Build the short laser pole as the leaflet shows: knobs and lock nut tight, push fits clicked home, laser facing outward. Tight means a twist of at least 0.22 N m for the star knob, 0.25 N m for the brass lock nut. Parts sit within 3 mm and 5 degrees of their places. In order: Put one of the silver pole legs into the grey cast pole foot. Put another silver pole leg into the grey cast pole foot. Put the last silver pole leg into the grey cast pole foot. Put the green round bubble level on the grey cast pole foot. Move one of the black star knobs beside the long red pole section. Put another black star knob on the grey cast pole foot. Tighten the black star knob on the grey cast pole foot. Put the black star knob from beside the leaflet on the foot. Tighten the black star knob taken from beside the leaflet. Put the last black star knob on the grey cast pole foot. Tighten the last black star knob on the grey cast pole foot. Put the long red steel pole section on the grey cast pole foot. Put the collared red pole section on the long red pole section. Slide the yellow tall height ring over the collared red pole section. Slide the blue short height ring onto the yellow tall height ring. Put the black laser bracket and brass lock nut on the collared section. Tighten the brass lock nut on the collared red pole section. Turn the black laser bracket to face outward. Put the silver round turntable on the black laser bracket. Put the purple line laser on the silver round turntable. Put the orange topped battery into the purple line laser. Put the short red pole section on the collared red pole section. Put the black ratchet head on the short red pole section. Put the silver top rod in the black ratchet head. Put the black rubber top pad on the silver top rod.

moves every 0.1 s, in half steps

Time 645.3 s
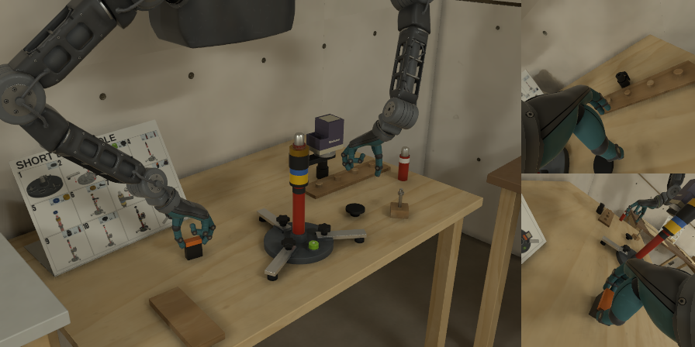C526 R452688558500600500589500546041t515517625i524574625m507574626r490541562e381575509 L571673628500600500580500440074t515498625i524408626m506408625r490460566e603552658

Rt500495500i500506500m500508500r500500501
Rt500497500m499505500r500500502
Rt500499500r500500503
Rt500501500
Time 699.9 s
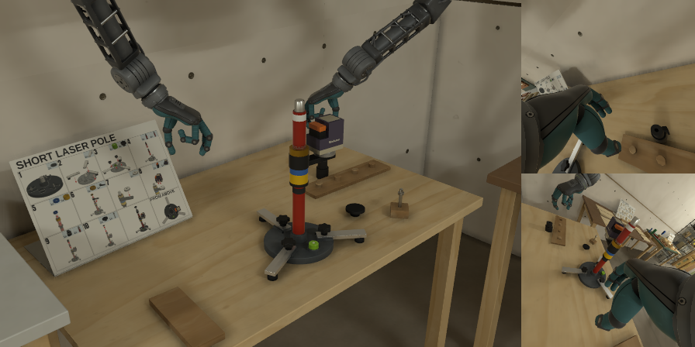C526 R452627562500600500600500501057t515511624i524582625m507583625r490540566e413498524 L542649656500600500598500478056t515489624i524418626m507417625r490459566e633549675

L514576564
L514578560
L511582555
L509584544
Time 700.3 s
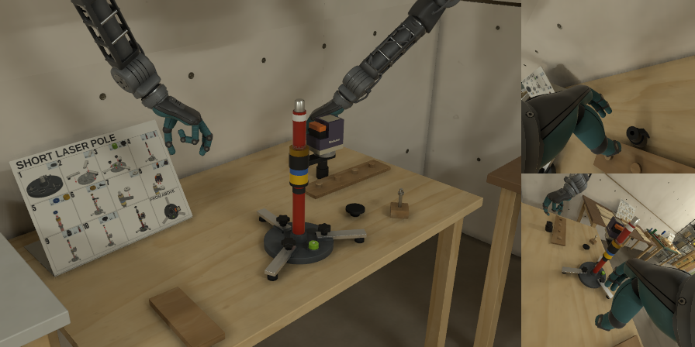C526 R452627562500600500600500501057t515511624i524582625m507583625r490540566e413498524 L545667669500600500598500478056t515489624i524418626m507417625r490459566e629553675

L506570529
L504548514500498500500
L502524503
L501508502
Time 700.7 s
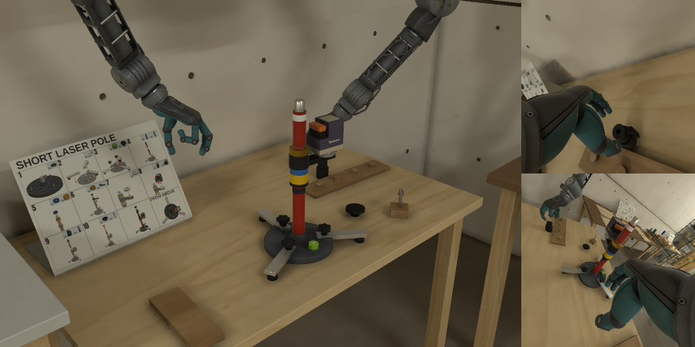C526 R452627562500600500600500501057t515511624i524582625m507583625r490540566e413498524 L545676672500600500598500479056t515489624i524418626m507417625r490459566e625558671

hold
hold
hold
L500508500t500498500i500501500m499501500
L499516503t501491499i499504499m499504499r500500499
